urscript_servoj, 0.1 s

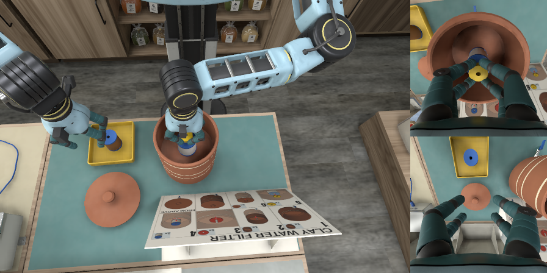R joints 72 64 -74 113 82 -92 -43, 440 -268 280, 0 0 -100, -1 100 0, 46, tips 19 -31 131, 19 32 131, -19 32 131, -19 -31 131. L joints 71 10 -82 89 -109 94 162, 427 -34 236, 0 0 -100, 9 100 0, 4, tips 20 8 129, 19 -12 130, -19 -13 130, -19 11 130. Torso joints 864. Base. Camera 686 -19 818, -40 5 -92, 7 100 3
servoj([1.2487, 1.1253, -1.2971, 1.9689, 1.4350, -1.5992, -0.7541]) # right
rq_move(149) # right
set_thumb([0.019, -0.031, 0.131]) # right
set_index([0.019, 0.032, 0.131]) # right
set_middle([-0.019, 0.032, 0.131]) # right
set_ring([-0.019, -0.031, 0.131]) # right
servoj([1.2352, 0.1765, -1.4304, 1.5579, -1.9030, 1.6442, 2.8223]) # left
rq_move(247) # left
set_thumb([0.020, 0.008, 0.129]) # left
set_index([0.019, -0.012, 0.130]) # left
set_middle([-0.019, -0.013, 0.130]) # left
set_ring([-0.019, 0.011, 0.130]) # left
set_torso([0.864])
set_base([0.000, 0.000, 0.0000])

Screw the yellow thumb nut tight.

set_thumb([0.019, -0.032, 0.131]) # right
set_middle([-0.019, 0.031, 0.131]) # right
servoj([1.2321, 0.1758, -1.4330, 1.5553, -1.9060, 1.6399, 2.8212]) # left
rq_move(255) # left
set_thumb([0.019, 0.001, 0.126]) # left
set_index([0.019, 0.001, 0.124]) # left
set_middle([-0.019, 0.001, 0.124]) # left
set_ring([-0.019, -0.003, 0.124]) # left
set_base([0.000, 0.000, 0.0001])
